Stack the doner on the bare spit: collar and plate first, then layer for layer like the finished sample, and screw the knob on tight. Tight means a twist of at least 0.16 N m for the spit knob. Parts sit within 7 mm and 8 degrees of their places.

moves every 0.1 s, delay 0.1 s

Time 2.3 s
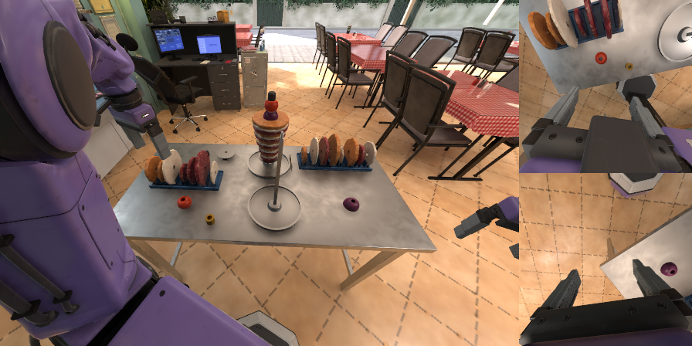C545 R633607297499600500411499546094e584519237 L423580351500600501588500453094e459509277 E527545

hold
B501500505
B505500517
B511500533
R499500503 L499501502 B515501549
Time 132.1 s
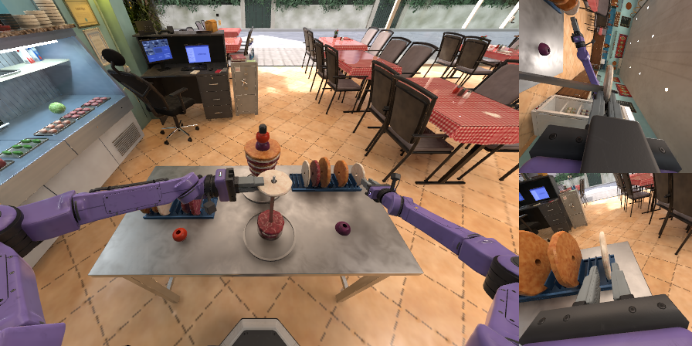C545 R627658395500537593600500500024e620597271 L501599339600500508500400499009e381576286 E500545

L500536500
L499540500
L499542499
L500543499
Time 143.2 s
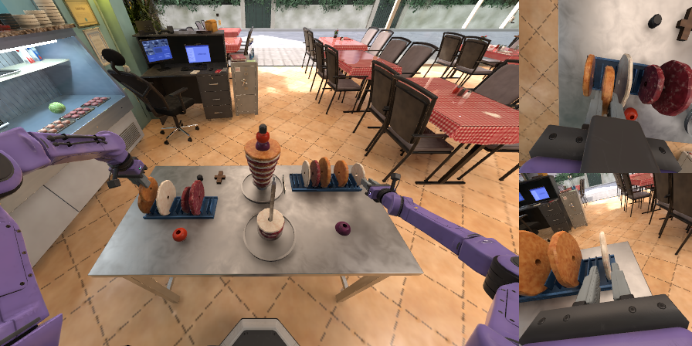C545 R627658395500537593600500500024e620597271 L382634370502599517600499494016e400542290 E500545

L517453495510507494500
L528463495511508491500
L538472495512509489500
L545478494512509487500
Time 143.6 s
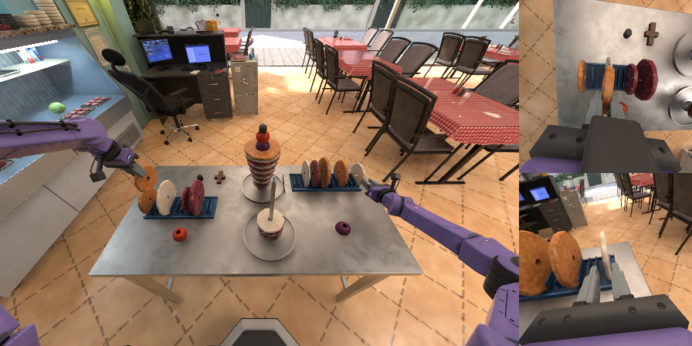C545 R627658395500537593600500500024e620597271 L389618368512595529598493484016e396532277 E500545

L549480493513509485500
L549481492513509485500
L548481492513509485500
L548481493513509485500
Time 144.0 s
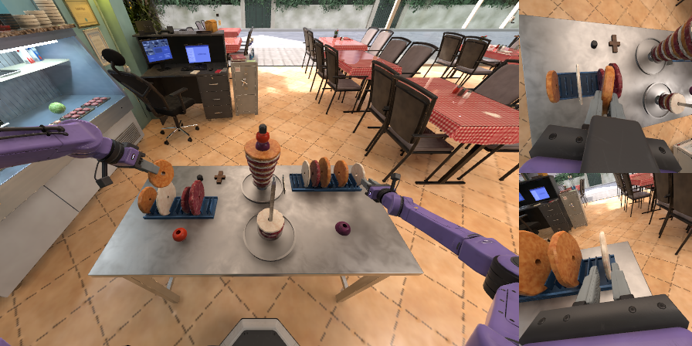C545 R627658395500537593600500500024e620597271 L407610365532585542593479471016e389530266 E500545

L549482493513510485500
L549482493513510485500
L548482492512509485500
L546482492509508484500
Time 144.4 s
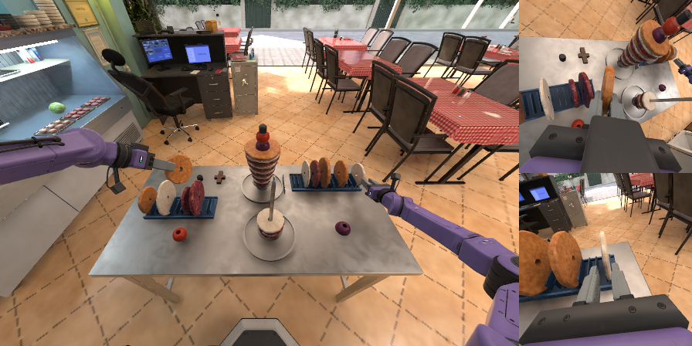C545 R627658395500537593600500500024e620597271 L425603362552570549584469456016e381535258 E500545

L545483491506507484500
L542485492500506483500
L539488492494504483500
L537490492489503483500
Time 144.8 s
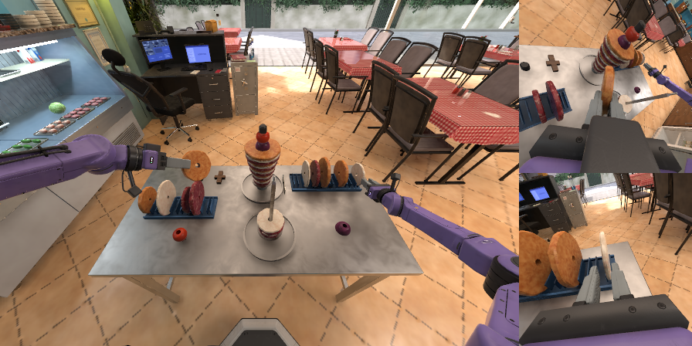C545 R627658395500537593600500500024e620597271 L442597359569555547572455447016e375543257 E500545

L537491492487503484500
L537491491486503484500
L537491490486503483500
L536490490486503483500
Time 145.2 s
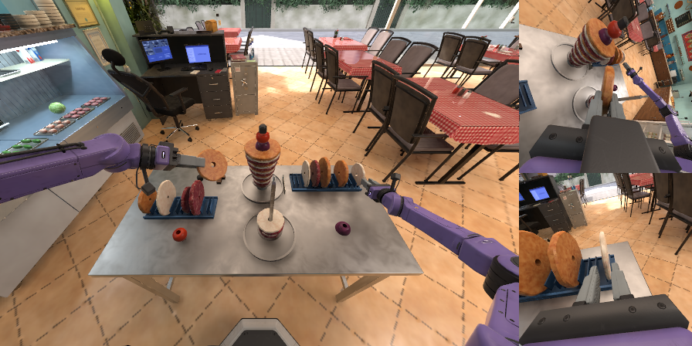C545 R627658395500537593600500500024e620597271 L455594356581547536559433454016e376545262 E500545

L536490490486503483500
L536489491486503483500
L536489491486503483500
L536489492486503483500
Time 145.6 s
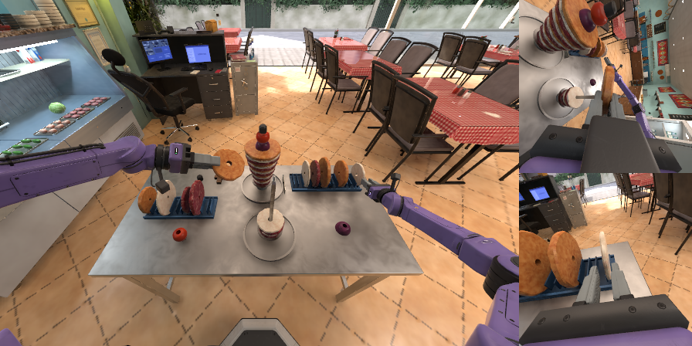C545 R627658395500537593600500500024e620597271 L469590352590534526541416466016e377548268 E500545

L536489492486503483500
L535489491486502483500
L533489491487502484500
L532491490487503485500
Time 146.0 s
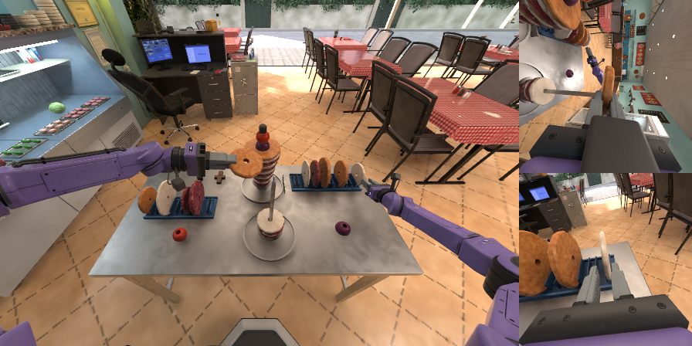C545 R627658395500537593600500500024e620597271 L482586349597518518522404481016e379552275 E500545

L531494488489503486500
L530500486491504489500
L528504484493504491500
L525506483495504494500
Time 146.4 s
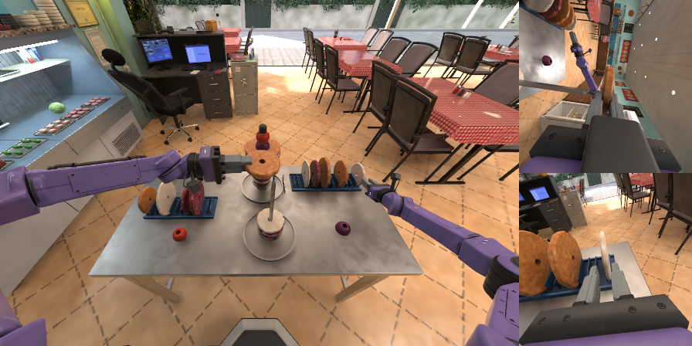C545 R627658395500537593600500500024e620597271 L494584345599505512506400494016e381556281 E500545

L521506484496503495500
L513504489
L507503493
hold
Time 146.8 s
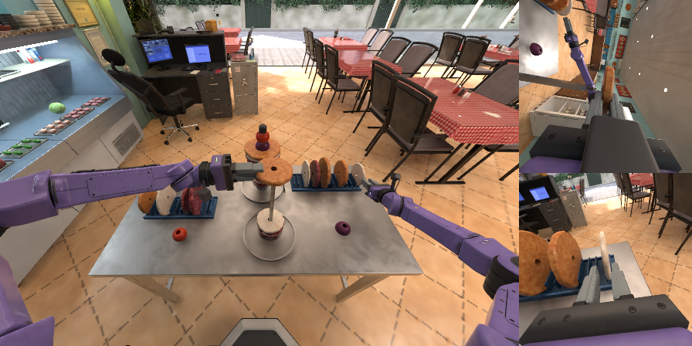C545 R627658395500537593600500500024e620597271 L501586339600500508500400498016e383560285 E500545

hold
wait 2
L500501500500500499500
L499503500
L499506501
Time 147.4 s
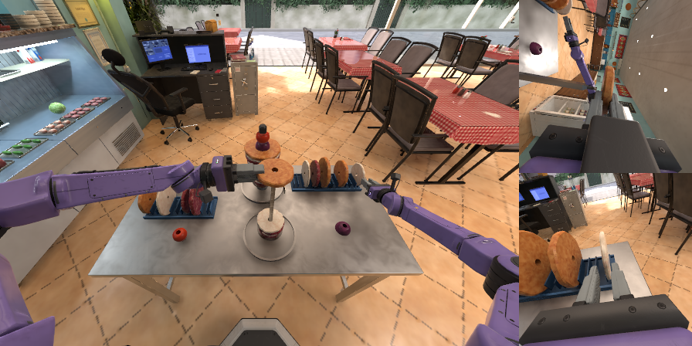C545 R627658395500537593600500500024e620597271 L501587339600500508500400498016e383560285 E500545

L499511501
L500517500
L500521499
L500522499
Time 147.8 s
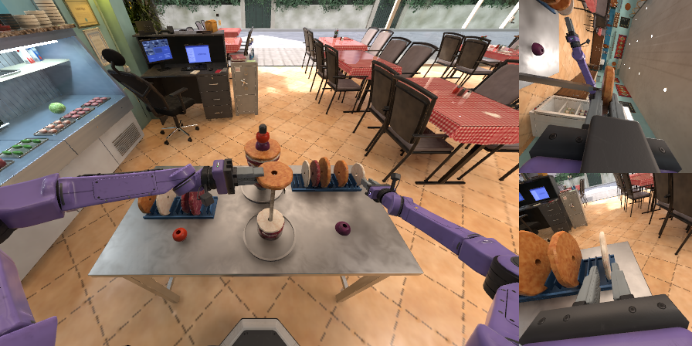C545 R627658395500537593600500500024e620597271 L501591339600500508500400498016e383563286 E500545

L500524499
L500526499
L500530500
L500534501
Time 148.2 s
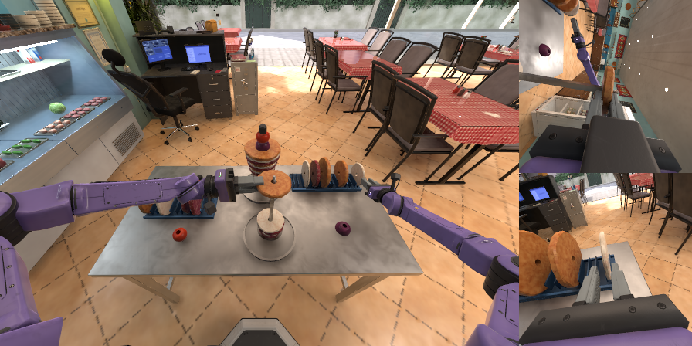C545 R627658395500537593600500500024e620597271 L501599339600499508500400498016e384567288 E500545

L500539500
L500543500
L500546499
L500546498
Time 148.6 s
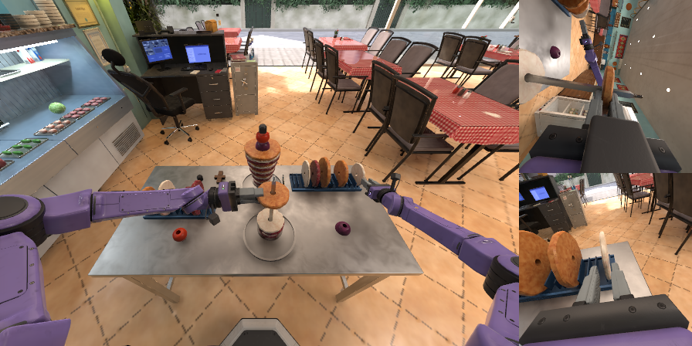C545 R627658395500537593600500500024e620597271 L501614339600499508499400498016e386575291 E500545

L500546499
L500545500
L500543500
L500540500
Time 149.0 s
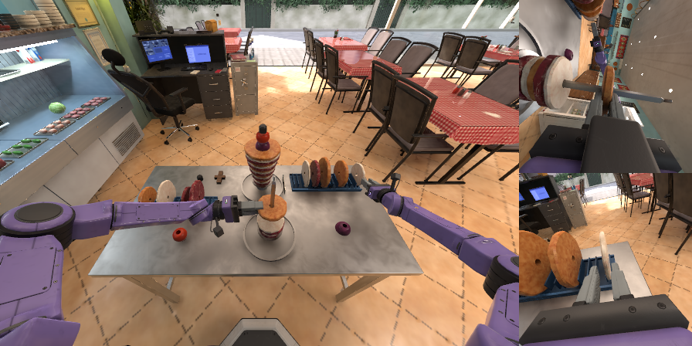C545 R627658395500537593600500500024e620597271 L501632339600499508499400498016e390585294 E500545

L499531499
L499522499
L500512499
L500506500
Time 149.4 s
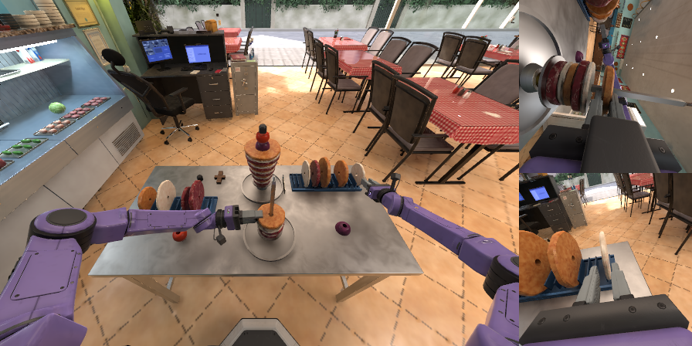C545 R627658395500537593600500500024e620597271 L501644339600499508499400498016e393592296 E500545

hold
hold
hold
L500498500500500500515
L500497500500500500508
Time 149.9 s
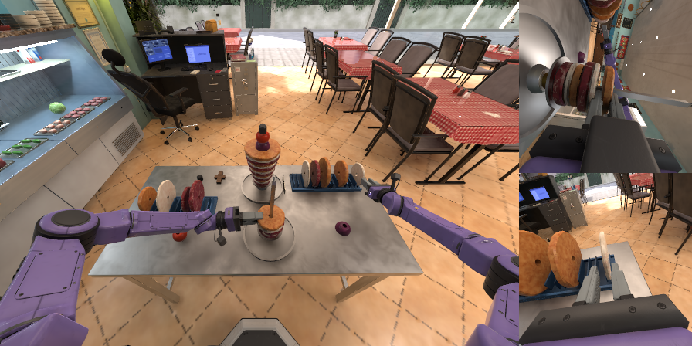C545 R627658395500537593600500500024e620597271 L501646339600500508500400498016e394593296 E500545

hold
hold
L498499500
L495499499
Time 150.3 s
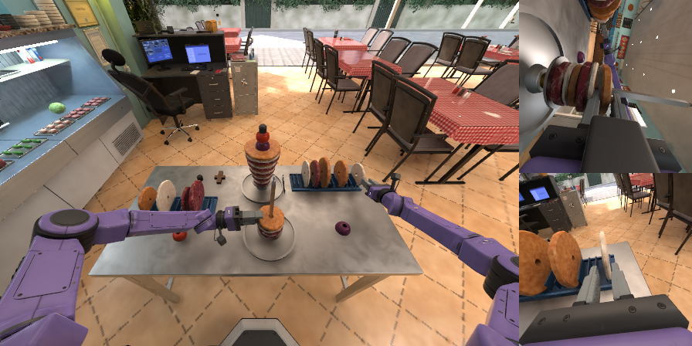C545 R627658395500537593600500500024e620597271 L501645339600500508500400498024e393592296 E500545

R500499500 L490499499
L485500499
L482499499e493493496
Re500504498 L482499499
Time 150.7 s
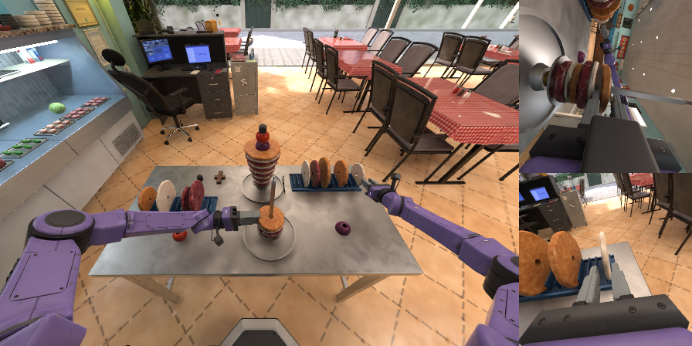C545 R627658395500537593600500500024e620597271 L498645339600500508500400498024e392592295 E500545

L486499499
L492500499
hold
L499500500
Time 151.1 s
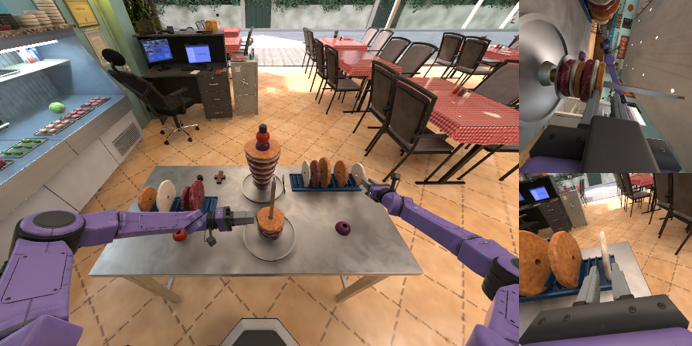C545 R627658395500537593600500500024e620598271 L493645339600500508500400498024e389590293 E500545

hold
hold
L499500500500501500500
L499498499500503502500
L497496498501506504500
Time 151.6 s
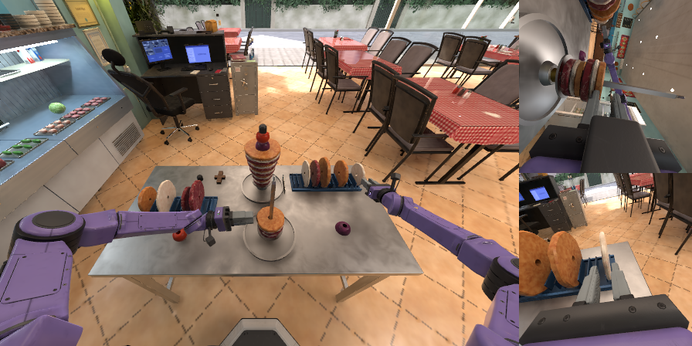C545 R627658395500537593600500500024e620598271 L492645339600500507500400498024e389590293 E500545

L494494497503510507500e501486503
L489494497504515512500e501481503
L482496498504518518500e503475504
L473498501504519524500e504468504
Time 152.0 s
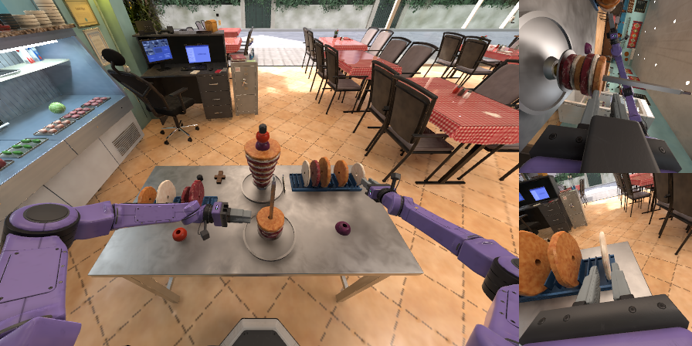C545 R627658395500537593600500500024e620597271 L489643337599511493511401494024e390585294 E500545

L462501507504518531500e504463502
L450502515504514538500e505459500
L437500525505509544500e505457497
L425494534507503548500e505456494
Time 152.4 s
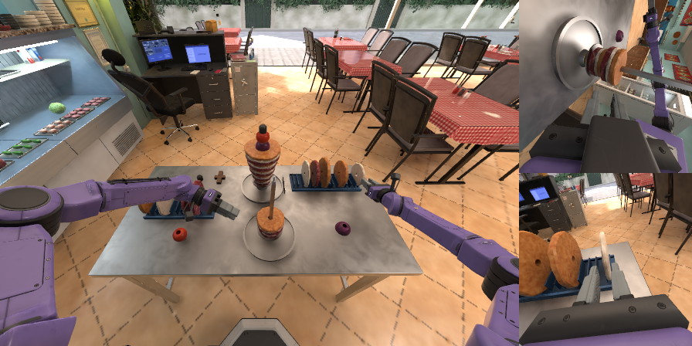C545 R627658395500537593600500500024e620598271 L475644341583550476547413484024e391572295 E500545

L416486541508496549500e505457492
L412476546510490548500e505460490
L413467546512486544500e505464488
L419460542514484539500e504468487
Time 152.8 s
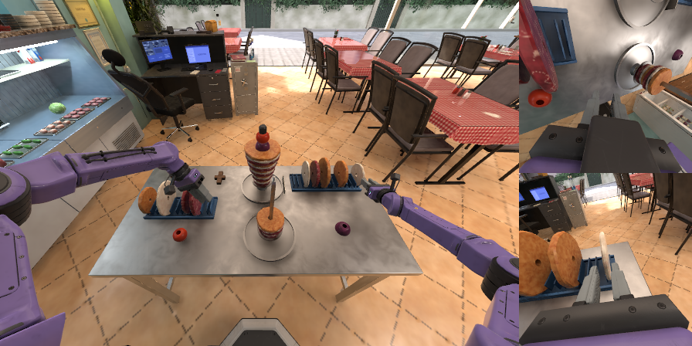C545 R627659395500537593600500500024e620598271 L444639356541590487588457481024e392557292 E500545

L430458535513485532500e504473488
L446463527511487524500e503480491
L463473517508491516500e503487494
L481485509505495509500e502493496
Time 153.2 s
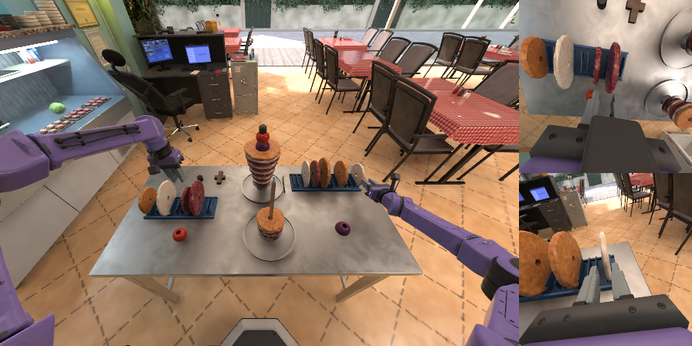C545 R627659395500537593600500500024e620598271 L419625369506600506600495495024e393547288 E500545

hold
L499499501
hold
hold
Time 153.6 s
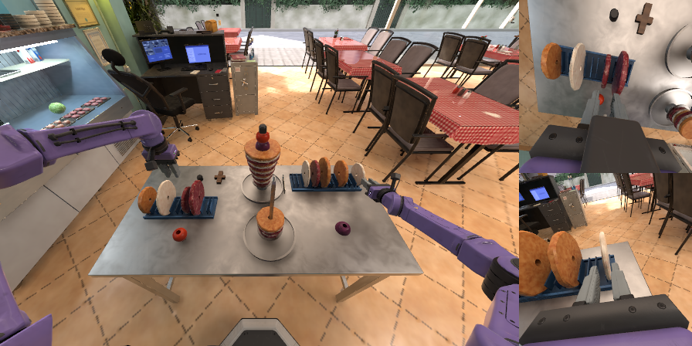C545 R627658395500537593600500500024e620598271 L416622370500600510600500498024e393545286 E500545

L499502500
L499505500500500500504
L500513501
L501521502
L500528503
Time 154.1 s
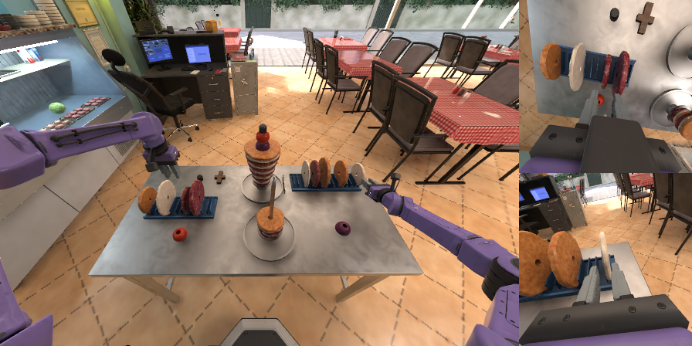C545 R627658395500537593600500500024e620598271 L416624370500600510600500498028e393546287 E500545

L500532504
L500534504
L501534503
L501531502500500500504e501515509
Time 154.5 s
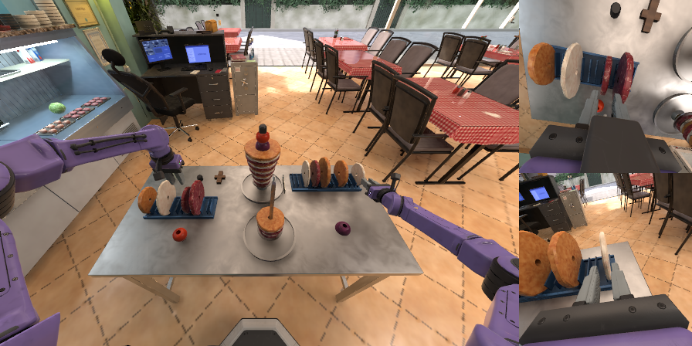C545 R627658395500537593600500500024e620598271 L416635372500600509600500498028e395550291 E500545

L500527502
L500519501500500500497
L500511500
hold
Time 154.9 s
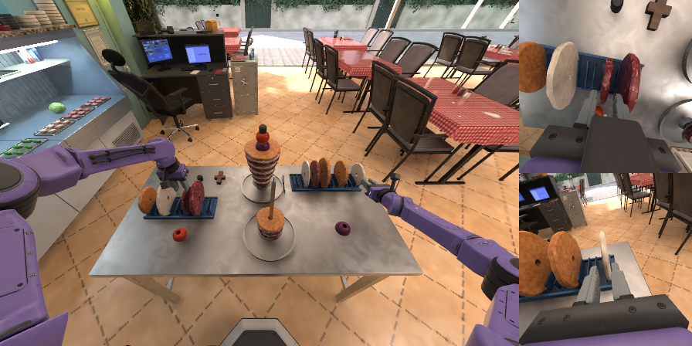C545 R627659395500537593600500500024e620598271 L417646372500600509600500498029e395555294 E500545

hold
hold
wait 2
L500501500
L499503500500500500503
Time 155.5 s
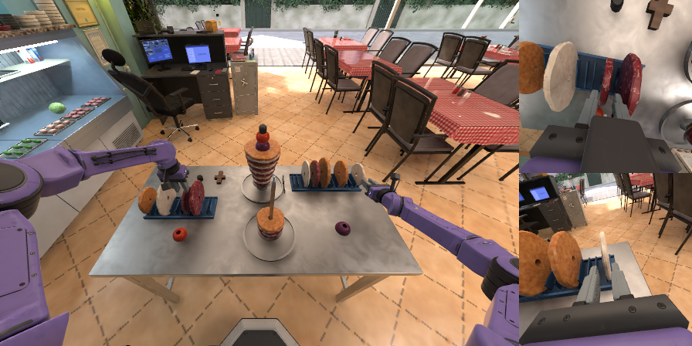C545 R627659395500537593600500500024e620598271 L417647372500600509600500498029e396556294 E500545

L499507500
L499511501500500500496
L499514501
L500516501
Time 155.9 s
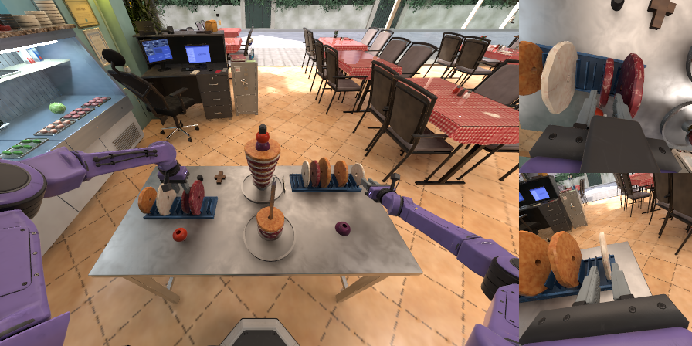C545 R627659395500537593600500500024e620598271 L416649373500600509600500498028e396557295 E500545

L500517501
L500516502501500500500
L499513502
L499508502
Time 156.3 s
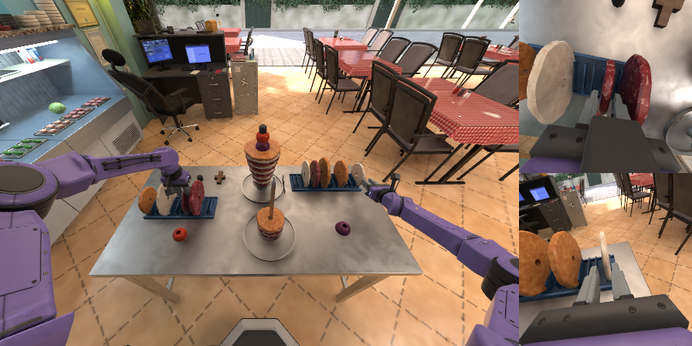C545 R627659395500537593600500500024e620598271 L416655373500600509600500498028e397560296 E500545

hold
hold
hold
L500499499500500500493
